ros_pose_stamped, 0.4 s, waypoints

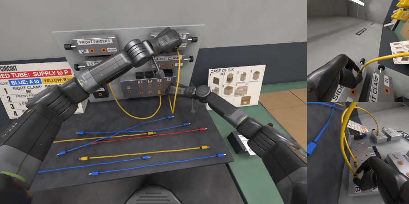R 627 -94 84, 69 27 -67, -3 94 34, 1, tips 14 35 124, 17 58 125, 7 45 63, -10 43 56, -22 42 51. L 629 -100 366, 77 -34 -54, -12 75 -65, 1, tips 14 -35 124, 17 -58 125, 7 -45 63, -10 -43 56, -22 -42 51. Base. Head 0 48. Camera 67 -2 621, 67 0 -74, 0 -100 0
right_pose: {position: {x: 0.6268, y: -0.0936, z: 0.0840}, orientation: {x: 0.052, y: 0.913, z: 0.167, w: 0.369}}
right_gripper: {position: 0.0011}
right_thumb: {thumb_x: 0.0137, thumb_y: 0.0354, thumb_z: 0.1236}
right_index: {index_x: 0.0167, index_y: 0.0578, index_z: 0.1253}
right_middle: {middle_x: 0.0068, middle_y: 0.0452, middle_z: 0.0627}
right_ring: {ring_x: -0.0105, ring_y: 0.0426, ring_z: 0.0557}
right_little: {little_x: -0.0218, little_y: 0.0416, little_z: 0.0506}
left_pose: {position: {x: 0.6288, y: -0.0999, z: 0.3659}, orientation: {x: -0.199, y: 0.855, z: -0.289, w: 0.382}}
left_gripper: {position: 0.0013}
left_thumb: {thumb_x: 0.0145, thumb_y: -0.0353, thumb_z: 0.1236}
left_index: {index_x: 0.0165, index_y: -0.0577, index_z: 0.1248}
left_middle: {middle_x: 0.0069, middle_y: -0.0454, middle_z: 0.0630}
left_ring: {ring_x: -0.0100, ring_y: -0.0431, ring_z: 0.0555}
left_little: {little_x: -0.0220, little_y: -0.0417, little_z: 0.0506}
base: {forward: 0.0000, left: 0.0000, turn_left: 0.000}
head: {pan: 0.000, tilt: 0.838}

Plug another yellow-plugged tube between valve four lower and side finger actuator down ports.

right_pose: {position: {x: 0.6417, y: -0.0945, z: 0.0854}, orientation: {x: 0.054, y: 0.912, z: 0.166, w: 0.372}}
right_gripper: {position: 0.0000}
right_thumb: {thumb_x: 0.0206, thumb_y: 0.0748, thumb_z: 0.1018}
right_index: {index_x: 0.0238, index_y: 0.0197, index_z: 0.1023}
right_middle: {middle_x: 0.0067, middle_y: 0.0453, middle_z: 0.0627}
right_ring: {ring_x: -0.0106, ring_y: 0.0426, ring_z: 0.0556}
right_little: {little_x: -0.0210, little_y: 0.0407, little_z: 0.0513}
left_pose: {position: {x: 0.6428, y: -0.0957, z: 0.3656}, orientation: {x: -0.200, y: 0.854, z: -0.288, w: 0.385}}
left_gripper: {position: 0.0000}
left_thumb: {thumb_x: 0.0191, thumb_y: -0.0744, thumb_z: 0.1019}
left_index: {index_x: 0.0239, index_y: -0.0205, index_z: 0.1018}
left_middle: {middle_x: 0.0069, middle_y: -0.0454, middle_z: 0.0632}
left_ring: {ring_x: -0.0102, ring_y: -0.0434, ring_z: 0.0553}
left_little: {little_x: -0.0215, little_y: -0.0414, little_z: 0.0509}
base: {forward: -0.0001, left: 0.0000, turn_left: 0.000}
